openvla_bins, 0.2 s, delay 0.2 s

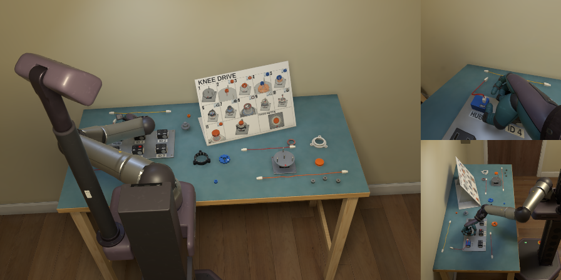R -397 -44 1962, -57 53 63, -4 -78 62, 12, tips 17 28 106, 18 66 107, 7 43 74, -10 40 66, -22 39 60. Base. Camera 1429, -7 -69 -72

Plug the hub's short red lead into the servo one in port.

125 119 125 155 130 116 32 128 128 128 128 128 128 128 128 128 128 128 128 128 128 128 128 128 128
